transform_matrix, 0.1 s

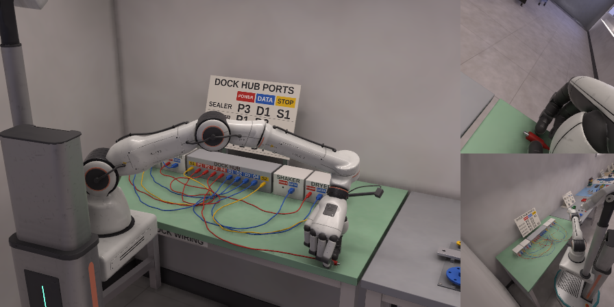R 219 -671 2, 0 0 -100, -99 14 0, 3, tips 25 49 154, 26 85 156, 9 61 105, -14 57 94, -31 56 85. Base. Camera -1091 -895 831, 87 36 -35, 38 -92 -1
matrix: -0.140 -0.990 -0.003 0.219 -0.990 0.140 0.003 -0.671 -0.003 0.003 -1.000 0.002; gripper: 0.003; thumb: 0.025 0.049 0.154; index: 0.026 0.085 0.156; middle: 0.009 0.061 0.105; ring: -0.014 0.057 0.094; little: -0.031 0.056 0.085
base: 0.000 0.000 0.000

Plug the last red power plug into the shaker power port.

matrix: -0.138 -0.990 -0.002 0.219 -0.990 0.138 -0.001 -0.671 0.001 0.002 -1.000 -0.003; gripper: 0.005; thumb: 0.025 0.048 0.155; index: 0.026 0.086 0.157; middle: 0.009 0.061 0.106; little: -0.030 0.056 0.085
